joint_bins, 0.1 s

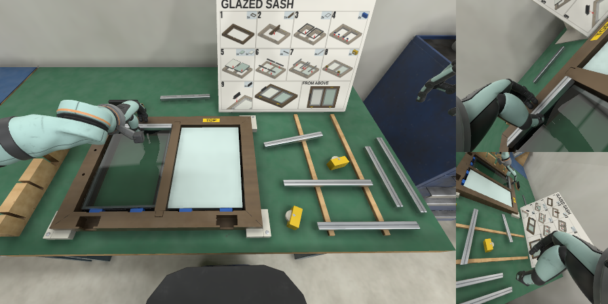R joints 10 94 26 102 144 -94 3, 441 -407 200, 0 0 -100, 71 71 0, 25, tips 13 13 104, 13 65 106, 5 37 62. L joints 66 76 -59 125 54 -76 96, 550 232 39, 24 1 -97, -97 5 -24, 21, tips 12 -23 104, 18 -56 105, 3 -57 105. Torso joints 176. Base. Camera 183 -3 430, 56 -2 -83, -3 -100 1

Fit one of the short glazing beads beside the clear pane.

128 128 128 128 128 128 128 80 128 128 128 128 128 128 128 128 128 130 129 129 128 131 127 127 74 128 128 128 128 128 128 128 128 128 128 128 128 128
